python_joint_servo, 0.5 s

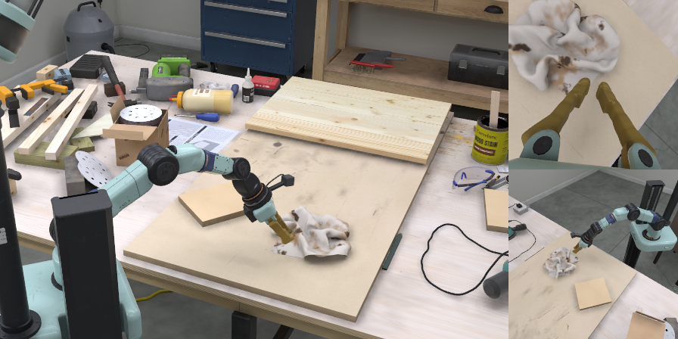R joints 78 53 64 -25 35 -136, 111 -499 84, -13 -54 -83, -97 25 -1, 13. Torso joints 728. Camera -1238 141 1077, 81 -33 -48, -37 -93 2
arm.servo_j([1.361, 0.928, 1.112, -0.442, 0.606, -2.370])
arm.gripper.move(0.013)
torso.move(0.728)

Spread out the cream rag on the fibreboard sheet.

arm.servo_j([1.324, 0.951, 1.146, -0.470, 0.495, -2.419])
